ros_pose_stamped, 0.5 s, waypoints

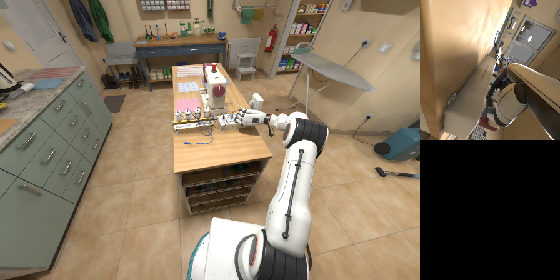R 853 84 75, 84 48 -25, -49 87 3, 0, tips 22 52 154, 26 78 158, 9 64 89, -15 61 80, -31 60 72. Camera 21 168 686, 67 11 -74, 16 -99 0
pose: {position: {x: 0.8532, y: 0.0836, z: 0.0747}, orientation: {x: -0.191, y: 0.767, z: 0.169, w: 0.589}}
gripper: {position: 0.0000}
thumb: {thumb_x: 0.0224, thumb_y: 0.0523, thumb_z: 0.1543}
index: {index_x: 0.0258, index_y: 0.0779, index_z: 0.1577}
middle: {middle_x: 0.0092, middle_y: 0.0636, middle_z: 0.0894}
ring: {ring_x: -0.0145, ring_y: 0.0612, ring_z: 0.0797}
little: {little_x: -0.0313, little_y: 0.0597, little_z: 0.0723}

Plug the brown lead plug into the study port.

pose: {position: {x: 0.8529, y: 0.0865, z: 0.0747}, orientation: {x: -0.195, y: 0.767, z: 0.166, w: 0.589}}
gripper: {position: 0.0007}
thumb: {thumb_x: 0.0284, thumb_y: 0.0664, thumb_z: 0.1473}
index: {index_x: 0.0282, index_y: 0.0650, index_z: 0.1493}
middle: {middle_x: 0.0092, middle_y: 0.0634, middle_z: 0.0899}
ring: {ring_x: -0.0151, ring_y: 0.0615, ring_z: 0.0796}
little: {little_x: -0.0313, little_y: 0.0597, little_z: 0.0713}
